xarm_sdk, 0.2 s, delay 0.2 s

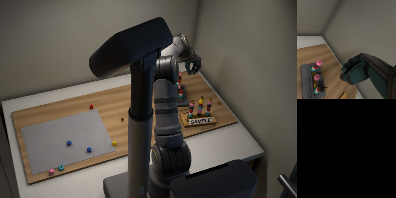R 511 -310 170, 0 0 -100, 23 -97 0, 6, tips 13 31 104, 20 50 105, 5 50 104. Base. Camera -589 386 1160, 68 -31 -67, -38 -92 5
arm.set_servo_cartesian([511.1, -309.8, 170.0, -179.8, 0.0, 13.2])
arm.set_gripper_position(64)
arm.move_thumb(12.9, 31.0, 103.6)
arm.move_index(19.7, 49.7, 104.7)
arm.move_middle(5.3, 49.8, 104.5)
base.move(0.0, 0.0, 0.0)

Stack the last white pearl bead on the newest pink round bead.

arm.set_servo_cartesian([544.7, -285.0, 172.3, -179.9, -0.1, 6.6])
arm.set_gripper_position(0)
arm.move_thumb(13.8, 40.8, 100.4)
arm.move_index(18.6, 44.1, 102.9)
arm.move_middle(5.2, 45.0, 102.5)
base.move(-0.1, 0.0, 0.0)
